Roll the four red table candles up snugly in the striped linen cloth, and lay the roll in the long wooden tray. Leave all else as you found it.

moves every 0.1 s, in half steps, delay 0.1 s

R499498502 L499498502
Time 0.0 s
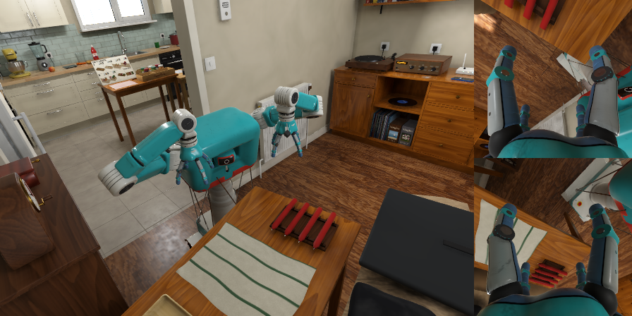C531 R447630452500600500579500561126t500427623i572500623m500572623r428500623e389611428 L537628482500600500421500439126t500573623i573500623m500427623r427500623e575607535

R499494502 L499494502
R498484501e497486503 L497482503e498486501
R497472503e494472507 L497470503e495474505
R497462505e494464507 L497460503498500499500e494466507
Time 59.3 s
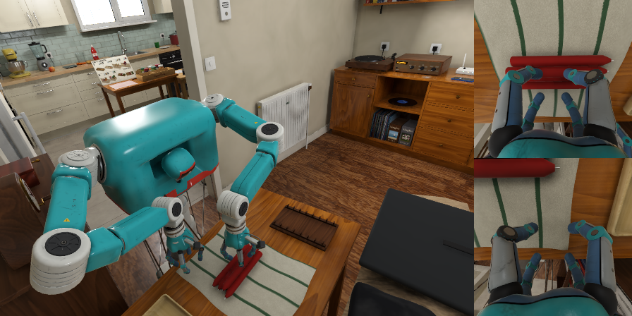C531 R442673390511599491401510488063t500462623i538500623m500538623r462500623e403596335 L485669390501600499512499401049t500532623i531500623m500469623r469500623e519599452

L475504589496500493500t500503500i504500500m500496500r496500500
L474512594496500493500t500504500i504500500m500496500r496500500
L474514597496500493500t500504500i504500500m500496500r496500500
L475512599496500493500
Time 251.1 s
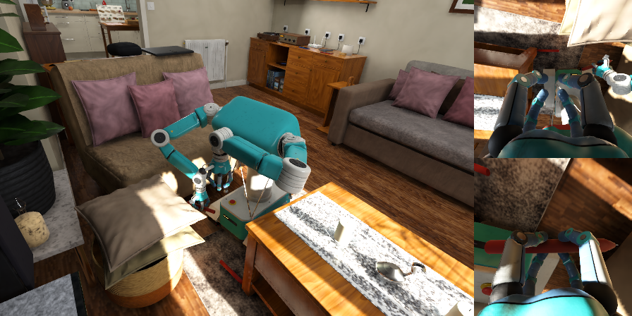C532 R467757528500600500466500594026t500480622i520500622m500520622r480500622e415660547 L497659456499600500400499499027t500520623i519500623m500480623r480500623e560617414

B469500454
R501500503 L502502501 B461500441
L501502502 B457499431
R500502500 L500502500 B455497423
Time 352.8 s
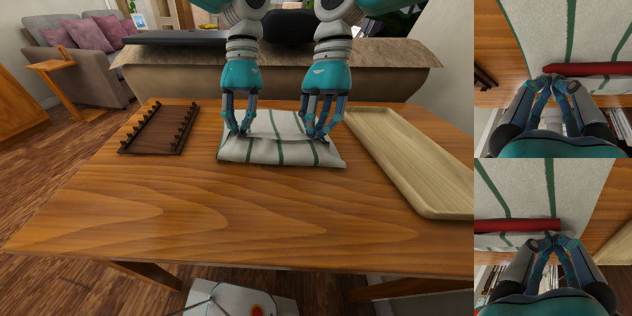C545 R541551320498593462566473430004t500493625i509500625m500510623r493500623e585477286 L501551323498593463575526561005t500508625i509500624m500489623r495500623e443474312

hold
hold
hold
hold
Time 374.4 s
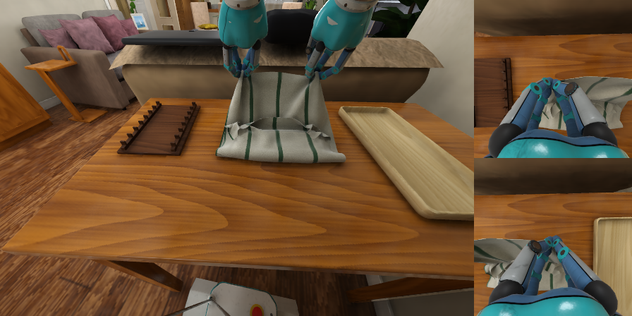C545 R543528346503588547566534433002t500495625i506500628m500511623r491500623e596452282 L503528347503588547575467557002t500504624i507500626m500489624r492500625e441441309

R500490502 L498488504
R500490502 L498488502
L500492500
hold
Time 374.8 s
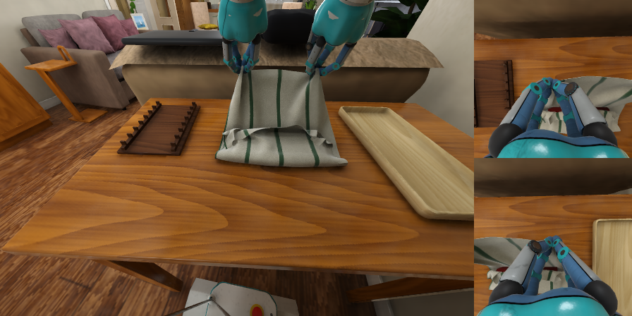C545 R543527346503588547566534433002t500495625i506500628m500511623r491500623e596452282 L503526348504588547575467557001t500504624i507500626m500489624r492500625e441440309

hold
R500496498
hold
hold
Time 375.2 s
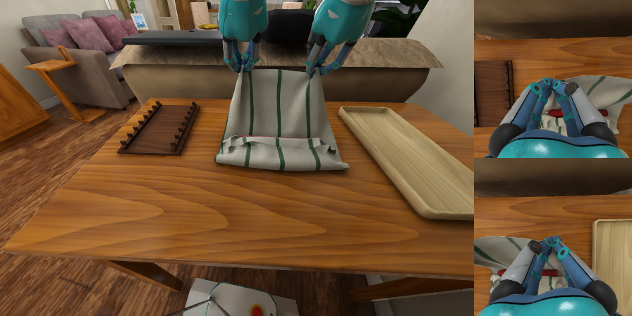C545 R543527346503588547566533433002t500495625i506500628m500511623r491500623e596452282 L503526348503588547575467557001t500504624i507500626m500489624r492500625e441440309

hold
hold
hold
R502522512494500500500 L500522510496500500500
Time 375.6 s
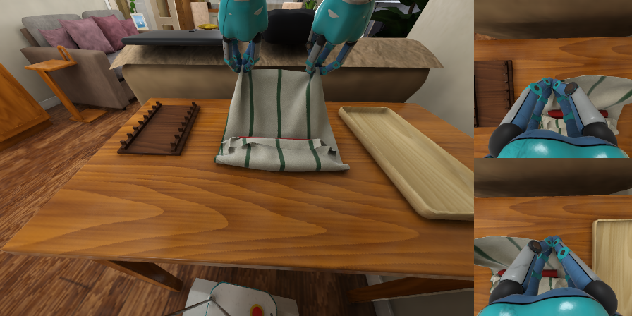C545 R543527346503588547566533433002t500495625i506500628m500511623r491500623e596451282 L503526348503588547575467557001t500504624i507500626m500489624r492500625e441440309

R502546524490500500500 L500546522490500500500
R500556528488500500500 L500556528488500500500
R500554528488500502500 L502550526488500500500
R500550526488500502500 L502548524486500502500
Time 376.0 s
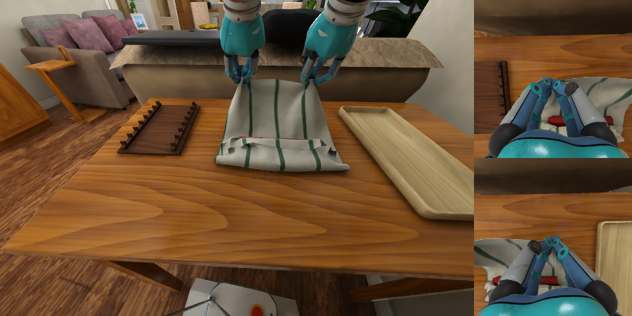C545 R543534350503591542566530431002t500495625i506500628m500511623r491500623e592458285 L503533351503590543575470559002t500504624i507500626m500489624r492500625e442448311

R500550524490500500500 L502550524484500502500
R500552524490500500500 L502552526484500500500
R500550522490500500500 L500552524486500500500
R502542518494500500500 L500546518490500500500
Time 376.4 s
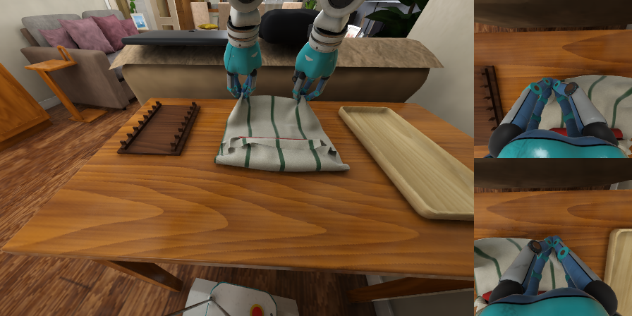C545 R543548356502594533566523428002t500495625i506500628m500511623r491500623e585469287 L503546358502595530575478562002t500504624i507500626m500489624r492500625e445461312

R502536512496500500500m500493497 L500540512494500500500
R502528508t500505497i490500496m500494498r506500498 L500530508t500496497i492500495m500507497r507500496
R506520506t500500498i497500496m500496499r503500499 L498520506t500500498i497500496m500504498r503500497
R510506508t500488500i510500496m500506500r492500500 L494506510500500500500t500512499i509500497m500495499r492500498
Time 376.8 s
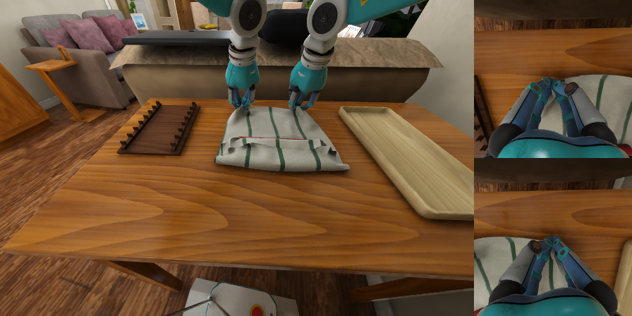C545 R543556359502596529566520428002t500495625i506500628m500511623r491500623e578478287 L503555361502597525575482563002t500504624i507500626m500489624r492500625e449471311

R514496510t500496499i506500497m500498500r500500499 L490498512t500504500i502500498m500502500r500500499
R516494512t500492499i510500496m500506499r492500499 L486494514t500510500i508500499m500493500r492500499
R516492512t500499499i504500499m500501500r497500500 L486492514t500504500i504500500m500497500r496500500
R514492510t500491499i510500499m500510499r488500499 L486490512t500512499i512500500m500489499r486500499
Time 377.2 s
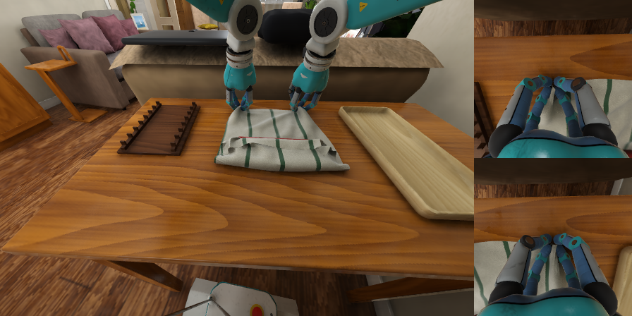C545 R546557362502596529566520428010t500488624i511500624m500512624r489500623e577479287 L502557363502597524575482563009t500511623i511500623m500488624r489500623e449473311

R512488508t500497499i504500500m500504500r496500500 L488488510t500503500i504500500m500497500r496500500
R508470500t500490500i511500500m500511500r490500500 L490474502t500509500i510500500m500490500r491500500
R504452488t500484500i517500500m500516500r485500500 L492460492t500514500i516500500m500484500r486500500
R500452468498500500500t500481500i519500500m500519500r482500500 L496452472500500500500t500518500i519500500m500481500r482500500
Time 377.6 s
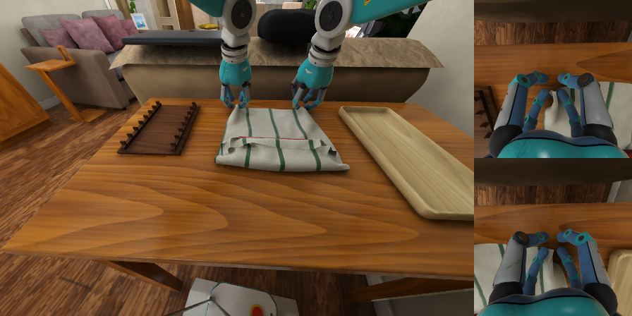C545 R549554364502596529566520428025t500480623i519500623m500519623r480500623e578478287 L499554366502597524575482563027t500521623i520500623m500480623r479500623e447471311

R494460450496500500500t500498500i503500500m500503500r498500500 L500456452498500500500t500501500i503500500m500497500r498500500
R488472432494500500500t500497500i505500500m500505500r495500500 L502466434496500502500t500503500i505500500m500495500r496500500e480450502
R484480418492500502500t500501500i501500500m500501500r499500500e542458490 L502478420494500502500t500500499i501500500m500499500r499500500e484454498
R484484412490500502500t500498500i502500500m500502500 L500486412492500500500t500502500i502500500m500498500r498500500
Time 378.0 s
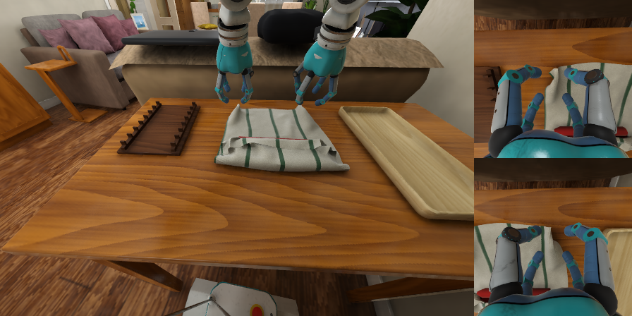C545 R548546354502596527566519427050t500468623i532500623m500532623r468500623e588468286 L499546356502597523575483564050t500531623i532500623m500468623r468500623e441461313

R484482412490500500500t500501500i499500500m500499500r501500500 L498488410492500500500t500499500i499500500m500501500r501500500
R484484412490500500500t500505499i493500499m500493499r506500499 L500488412494500500500t500495499i493500498m500507498r507500498
R488486412490500500500t500503500i497500500m500497500r503500500 L502484412494500500500t500497500i497500500m500503500r503500500
R488486412490500502500t500502499i497500499m500497499r503500499 L504482412492500502500i496500499m500504499r503500499
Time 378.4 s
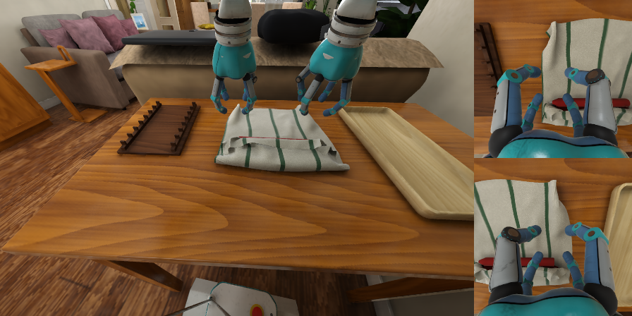C545 R544543334502598520566514426050t500468623i532500623m500532623r468500623e596460283 L499544337502598519575486564050t500532623i532500623m500468623r468500623e438453312

R486486418490500502500t500506499i492500498m500492498r507500499 L504482416t500495499i492500498m500508498r507500499e508474494
R492492450494500500500t500501500i498500500m500498500r501500500 L504488448496500500500t500499500i498500500m500502500r501500500e508484496
R498496482t500504499i495500499m500495499r505500499 L502496482t500501500i502500501m500498501r498500501e504494498
R498498498t500497501i504500501m500504501r497500501 Lt500502501
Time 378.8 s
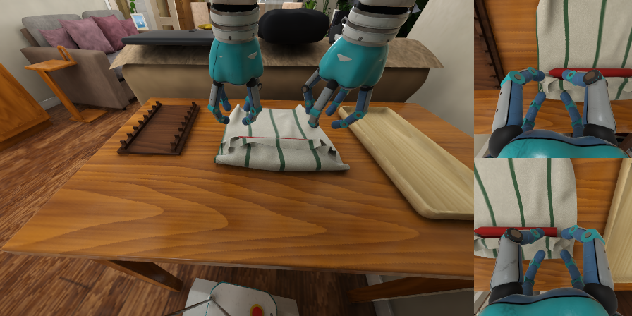C545 R542541319501599515566510425039t500473622i526500622m500526622r473500622e600457281 L500540321501599515575489565040t500528622i526500622m500474622r474500622e439447311

Ri504500501m500504501 Lr498500501
hold
hold
R498504492508500500500t500502500i498500500m500498500r502500500 L492506490508498488500t500499500i498500500m500501500r502500500
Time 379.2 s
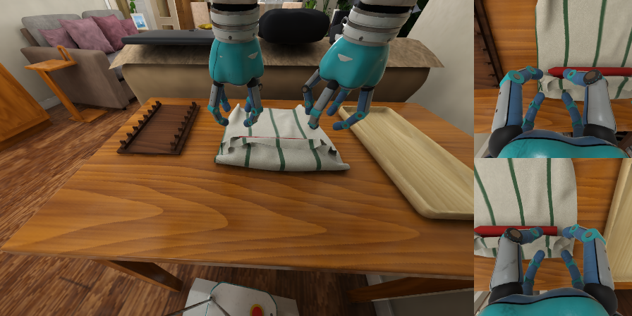C545 R542541318501599514566510425044t500471623i528500623m500528623r471500623e600457281 L500541321501599514575490565045t500530623i529500623m500471623r470500623e439447311

R498510482516500498500t500506498i492500498m500492498r507500498 L486516480516496474500t500495498i493500498m500507498r507500498
R498514476520500498500t500505500i496500500m500496500r504500500 L484518472518498468500t500495500i496500500m500504500r505500500
R498514476520500498500t500504501i496500501m500497501r503500501 L486520470516498468500i496500501m500504501r504500501
R498516478518500498500t500503501i497500501m500498501r502500501e498506502 L486522474516496470500t500497501i498500501m500502501r503500501e470524504
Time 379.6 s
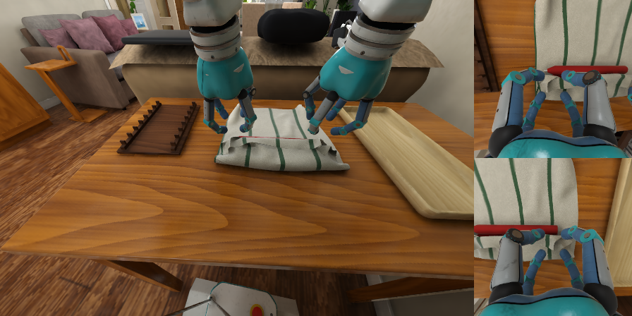C545 R541543316502597524566517427036t500475622i525500622m500525622r475500622e601457281 L498543318516596524571472564038t500526622i525500622m500475622r475500622e432448312

R496516482516500500500t500504500i496500500m500496500r504500500e496508502 L488520478514496474500t500496500i496500500m500504500r504500500e452554506
R498516486512500500500t500502500i498500500m500498500r501500500e498504502 L494516484510498482500t500498499i497500499m500503499r503500499e452562506
R498518492506500500500t500505498i493500498m500493498r506500498e498520502 L494518492506500490500t500495498i492500497m500508497r509500497
R500516498t500501500i499500500m500498500r502500500 L500516498t500499500i498500500m500502500r502500500
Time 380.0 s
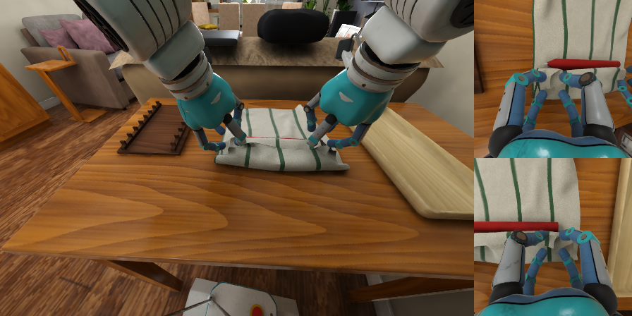C545 R541548312502594535566525429030t500479623i522500623m500522623r477500623e600459282 L495549313533588533563453562031t500522623i522500623m500478623r478500623e423458313

R504514498t500503499i496500499m500496499r505500499 L500516498t500495499i494500498m500506498r507500498
R500506498t500499501i501500501m500501501r500500501 L500508498t500492497i489500495m500511495r511500495
Lt500500501i500500501m500500501r501500500
Ri502500501 L500496500t500504502i505500503m500495503r494500503
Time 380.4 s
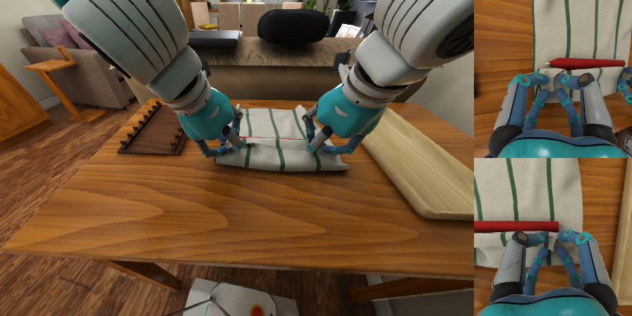C545 R541551312502593536566525429024t500481622i518500622m500519622r481500622e600463282 L496553313534588534562452562018t500516621i515500620m500485620r486500620e422462313

hold
hold
hold
hold
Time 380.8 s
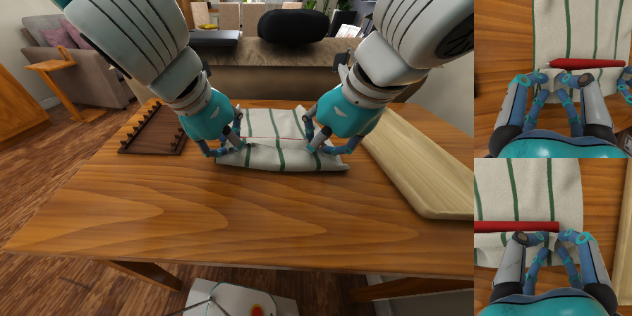C545 R541551312502593536566525429026t500480623i520500623m500520623r480500623e600463282 L496553313534588534562452561026t500520623i519500623m500480623r480500623e422462313

R500498498t500502499i497500499m500498499r502500499 Lt500498499i498500499m500502499r503500499
R500500498t500505498i492500497m500492497r507500497 L500498500t500495498i492500497m500508497r508500497
R500500498t500505500i495500500m500496500r504500500 Lt500496500i496500500m500504500r505500500
Ri497500501m500497501 L500500498i497500501m500503501r503500501
R498500498t500502501i498500501m500498501r501500501 Lt500498501i498500501m500502501r502500501
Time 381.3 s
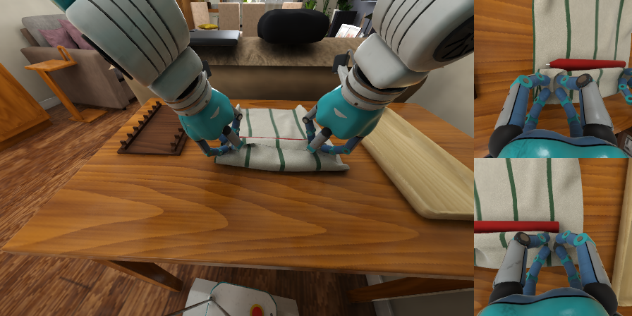C545 R541552312502593536566525429017t500485622i515500622m500515622r484500622e600463282 L496553313534588534562452561018t500516622i515500622m500485622r486500622e422462313

Rt500504501i496500501m500496501r503500501 L500498498t500496501i496500501m500504501r504500501
R500498498t500504500i495500500m500496500r504500500 Lt500496500i496500500m500504500r505500500
Rt500505500i495500500m500495500r504500500 Lt500495500i495500500m500505500r505500500
Rt500505500i494500500m500495500r505500500 Lt500495500i495500500m500505500r506500500
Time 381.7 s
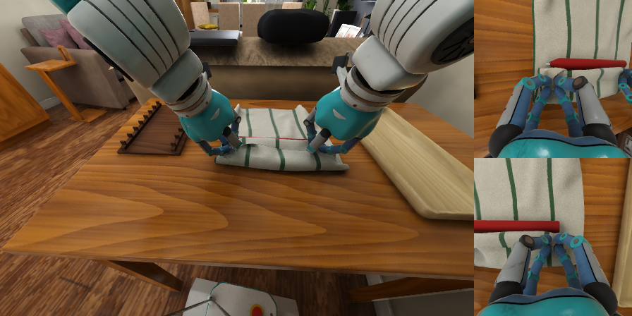C545 R541552312502593536566525429010t500489623i511500624m500512623r487500623e600463282 L496553313534588534562452561011t500512623i512500623m500488623r489500624e422463313

R500496498498500500500t500505500i494500500m500495500 L498496498498500500500t500495500i495500500m500505500r506500500
R502492500486500500500t500505500i494500500m500495500r505500500 L500492502486504504500t500495500i494500500m500506500r506500500
R502488504474500502500t500506499i491500501m500493499r506500500 L500486506474508508500t500494500i493500500m500507499r509500501
R500486506468500502500t500507499i490500500m500491501r507500499 L502484508468510510500t500493499i491500501m500510501r510500499e534432494
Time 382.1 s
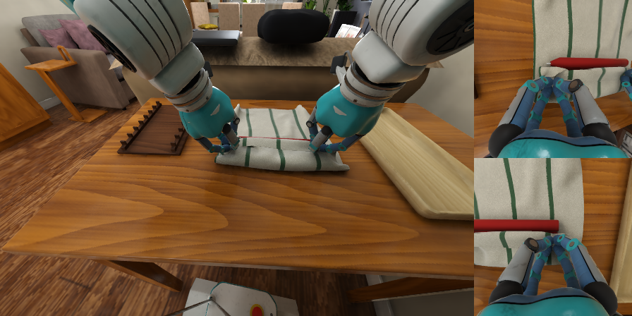C545 R541552312502595531566522428003t500493624i509500625m500509625r489500624e600463282 L496553313533590530564455563005t500509624i509500625m500490625r492500625e423461313

R500488504466500502500t500507499i490500498m500490500r509500500e488490504 L502482508468510510500t500491498i489500499m500511499e542434492
R500488504466500502500i490500496m500489498r511500500 L504480510470508510500t500494498m500510498e528458494
R498486506468500502500r512500498 L506482510470508510500t500490495i483500493m500517493r516500493e506494500
R498492502468500502500t500508495i484500493m500484493r514500492 L504490508468508510500t500485491i476500488m500524488r523500488e492522504
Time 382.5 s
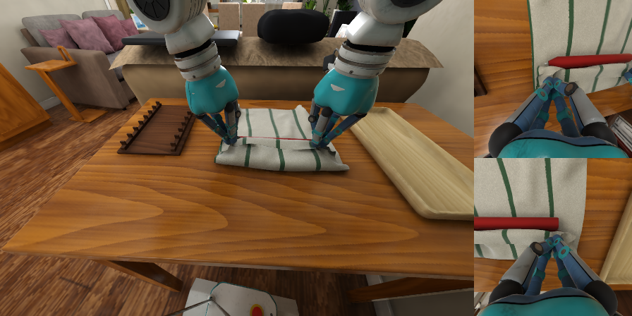C545 R541550313501600504566503425000t500497625i508500628m500507628r491500628e598460282 L496549315527596503572478566000t500506626i507500628m500493628r494500628e429448312

R500490506468500502500t500513492i476500488m500477489r522500487 L502490506468508508500t500483490i473500485m500527485r527500485
R500490508468500502500t500516490i471500484m500473485r526500483 L502488506468508508500t500484490
R500490510470500502500t500515491m500473485r525500484 L502490508468508508500
R500494508470500502500 L502494508466506510500
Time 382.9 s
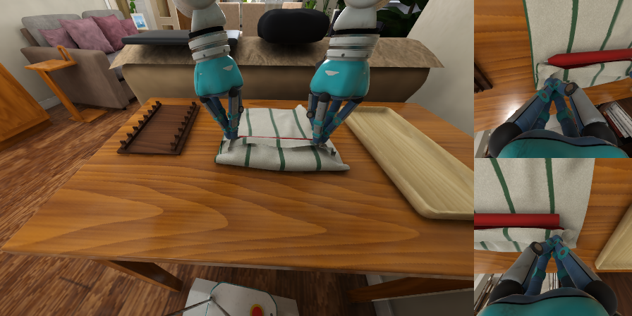C545 R541548314499598480566485426000t500498624i507500628m500506628r492500628e594464284 L497547317520596478576499565000t500505625i505500627m500494627r494500627e427455313

R500494510470500502500 L502494508466506510500
R500494510470500502500 L502494510468506508500t500497498i497500496m500503496r503500496
R500494510470500502500 L502494510470506508500
R502494508470500502500 L502494510468506510500
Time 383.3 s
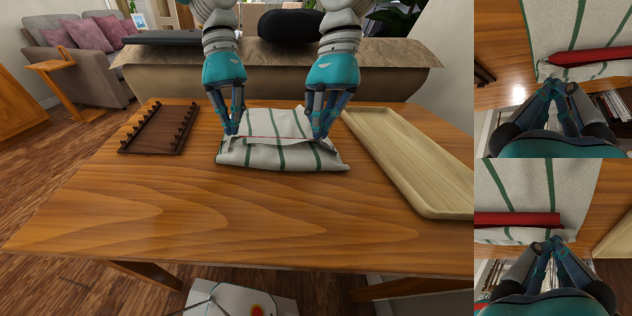C545 R541547316497590457566470431000t500498624i507500628m500506628r493500627e587471286 L497547319512588454578520559000t500506625i507500628m500493628r493500628e432465314

R502494510470500500500 L502494508468506510500t500492496i489500492m500511492r511500492
R500496508472500500500 L502494508472504508500t500490495i485500491m500515491r515500491
R500496508476500500500 L500496508476504508500t500490495i485500491m500515491r515500491
R502494506482500502500 L500494504480504508500m500514492
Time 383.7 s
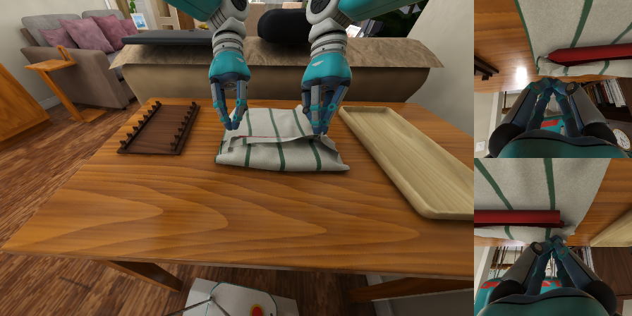C545 R541546318496579438567456440000t500498624i507500628m500506628r493500627e573479288 L497545321504576435578538549000t500505624i507500626m500494625r493500626e443475312

R500496500490500502500 L502494500488502504500r514500492
R500496498 L500496500t500491495i486500492
R500496498500500498500 Lm500513492
hold
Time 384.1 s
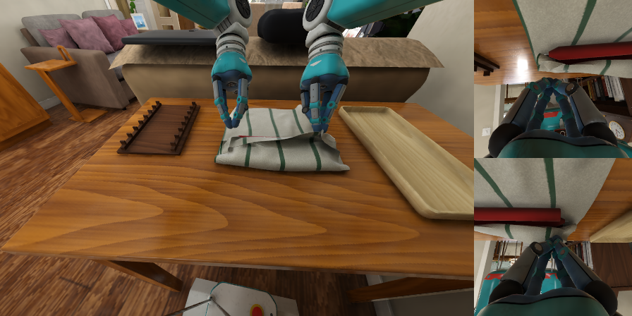C545 R541546318495574433567453443000t500498624i507500628m500506628r493500627e563484287 L497545321502570429578543545000t500505624i507500625m500494625r493500625e451480309

Lm500514492
Lt500490495i485500491r515500491
hold
hold
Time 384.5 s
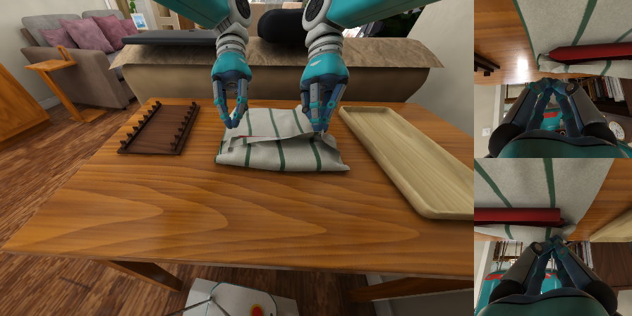C545 R541546318495574433567453443000t500498624i507500628m500506628r493500627e562484287 L497545321502571429578543545000t500505624i507500625m500494625r493500625e451480309

Lt500491495i486500492m500513493r514500492
Lt500492496i487500493r513500493
Lt500491495i487500492r513500492
Li486500492
hold
Lm500514492r514500492
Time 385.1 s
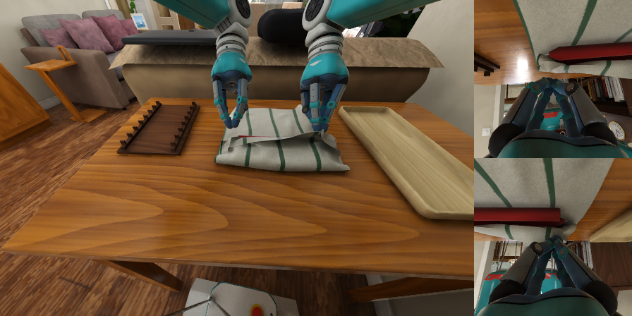C545 R541546318495574433567453443000t500498624i507500628m500506628r493500627e562484287 L497545321502571429578543545000t500505624i507500625m500494625r493500625e451480309

Li485500492r515500492
hold
hold
hold
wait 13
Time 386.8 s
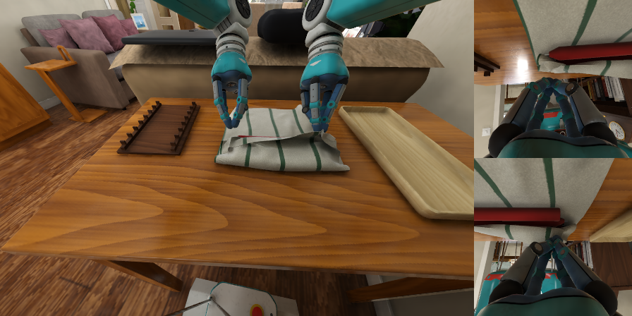C545 R541546318495574433567453443000t500498624i507500628m500506628r493500627e562484287 L497545321502571429578543545000t500505624i507500625m500494625r493500625e451480309

hold
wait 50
L510498490516498498500
L520496482532494494500
R500496498 L522492480536494492500
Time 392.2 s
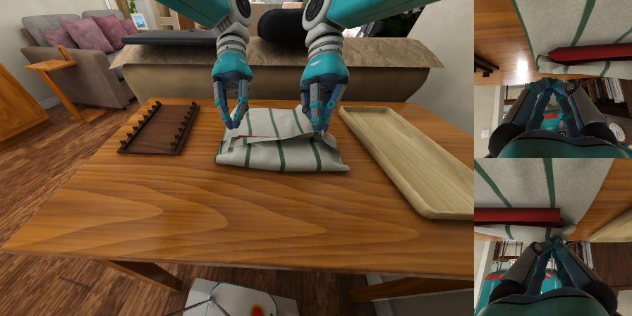C545 R541546318495574433567453443000t500498624i507500628m500506628r493500627e562484287 L498545320502574433578541547000t500505624i507500625m500494625r493500625e448478310

L522494480536494492500
L524496480536492492500
R500498498 L524496480536492490500e484444502
L524496478536494490500
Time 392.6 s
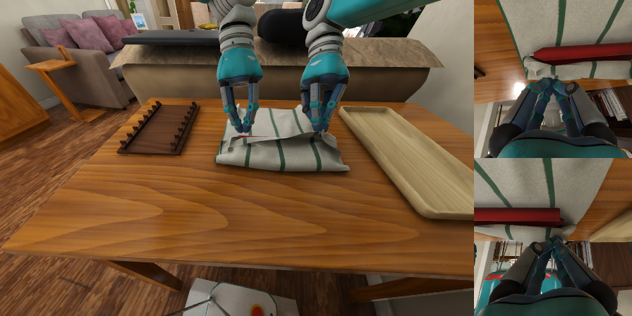C545 R541546318495574433567453443000t500498624i507500628m500506628r493500627e562484287 L503545317509588453577524559000t500505624i507500625m500494625r493500625e439465313

L522498480536494492500
L522500480536494492500
L524498480536494492500
L524498478536494492500
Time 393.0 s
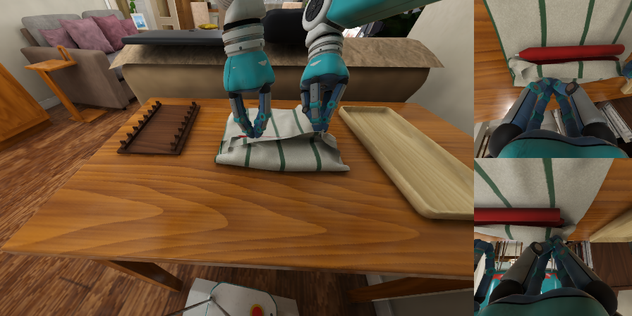C545 R541546318495574433567453443000t500498624i507500628m500506628r493500627e562484287 L509546313518597482575499566000t500505624i507500625m500494625r493500625e440453312

L524498478536492492500
L524498480534492492500e576442462
L524498480532494492500e560470470
L518504486526496494500e540496484
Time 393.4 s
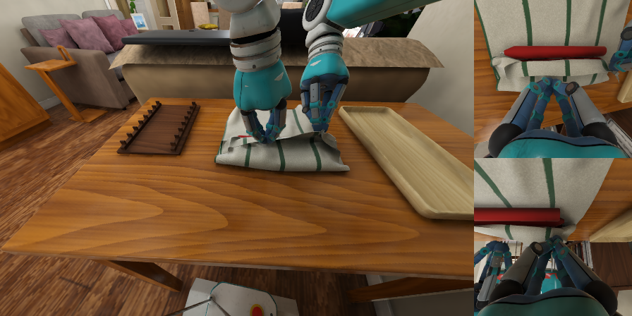C545 R541545318495574433567453443000t500498624i507500628m500506628r493500627e562484287 L514546310524597509571476566000t500505624i507500625m500494625r493500625e455439305

L516508492520496496500e526514494
L514514496512496496500e514522502
L510518498e510524504
L504516504
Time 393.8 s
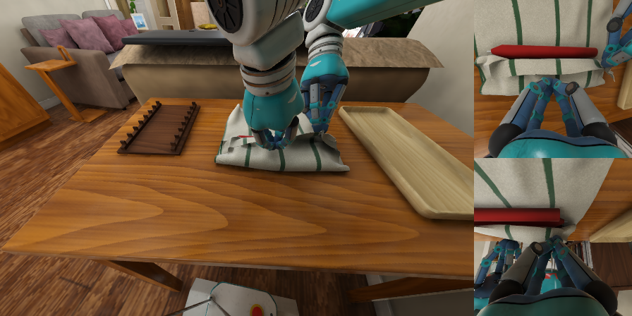C545 R541546318495574433567453443000t500498624i507500628m500506628r493500627e562484287 L518548308527593524568464564000t500505624i507500625m500494625r493500625e461440303

L498510510
L496502516
L494498518t500485491i474500488m500525489r526500488
L488496518i473500488m500526489r527500488
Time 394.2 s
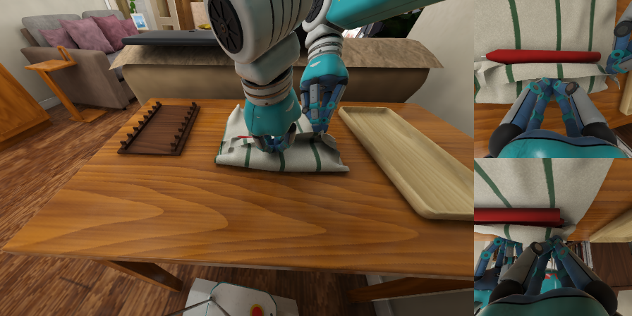C545 R541546318495574433567453443000t500498624i507500628m500506628r493500627e562484287 L518551310527593525568463564000t500505624i507500625m500494625r493500625e461443304

L484496518r527500487
L482496516m500526485r527500485
L480494514
L478494514e486492502
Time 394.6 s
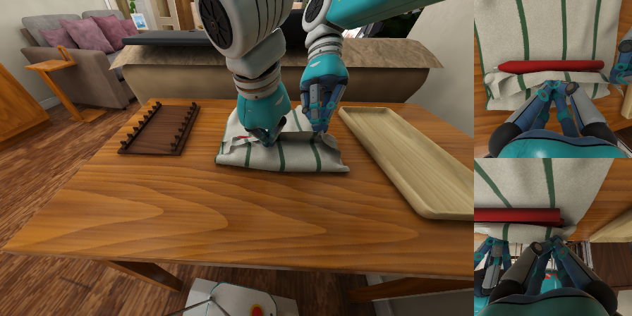C545 R541546318495574433567453443000t500498624i507500628m500506628r493500627e562484287 L515551314527593525568463564000t500505624i506500628m500495628r494500628e458443305

L476496514i474500485
L476496512
L474496512
L472498512r527500485
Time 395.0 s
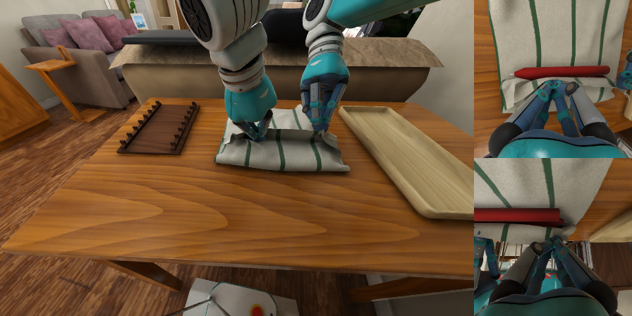C545 R541545318495574433567453443000t500498624i507500628m500506628r493500627e562484287 L511550317527593525568463564000t500505624i506500628m500494628r494500628e454441306

L474498510
L476498510
L478498512
L482500516
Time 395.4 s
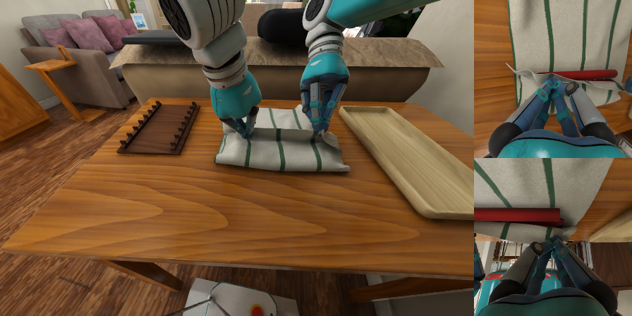C545 R541545318495574433567453443000t500498624i507500628m500506628r493500627e562484287 L504550320527593525568463564000t500505624i506500628m500494628r494500627e449441308

L486500522
L486500524e482506506
L488500524e472514510
L486500524e470518510
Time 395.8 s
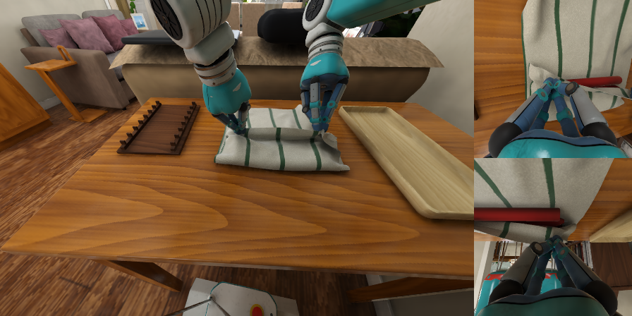C545 R541545318495574433567453443000t500498624i507500628m500506628r493500627e562484287 L501551325527593525568463564000t500505624i506500628m500494628r494500627e445441309

L488500524e472514508
L492498514e482512506
hold
L500498498
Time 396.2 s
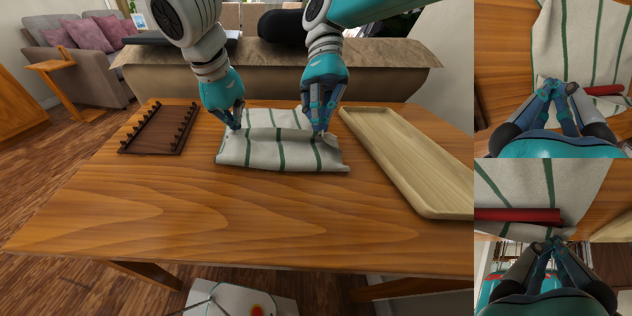C545 R541546318495574433567453443000t500498624i507500628m500506628r493500627e562484287 L499552330527593525568463564000t500505624i506500628m500494628r494500627e440444310

hold
L500498498
hold
hold
hold
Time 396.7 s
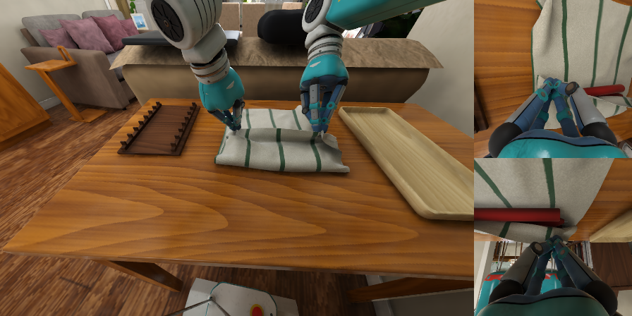C545 R541546318495574433567453443000t500498624i507500628m500506628r493500627e562484287 L498552330527593525568463564000t500505624i506500628m500494628r494500627e440445310

hold
hold
hold
hold
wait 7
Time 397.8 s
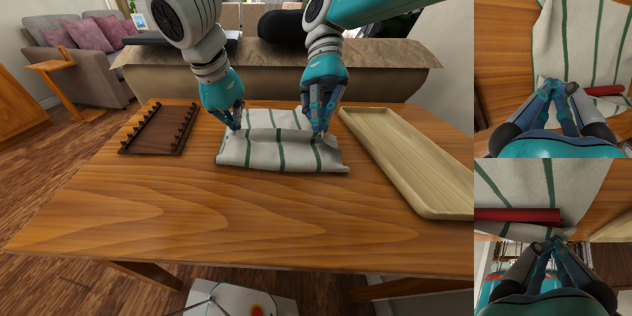C545 R541546318495574433567453443000t500498624i507500628m500506628r493500627e562484287 L498552330527593525568463564000t500505624i506500628m500494628r494500627e440445310

hold
hold
hold
hold
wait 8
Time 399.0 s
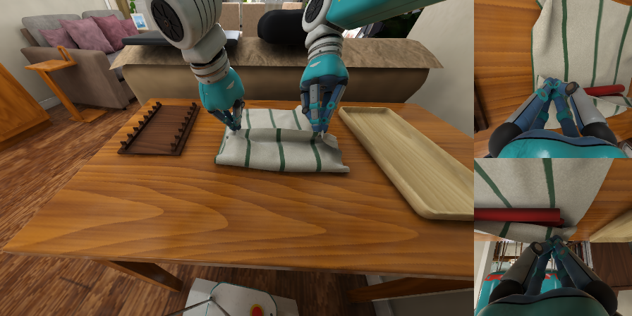C545 R541546318495574433567453443000t500498624i507500628m500506628r493500627e562484287 L498552330527593525568463564000t500505624i506500628m500494628r494500627e440445310

hold
hold
hold
hold
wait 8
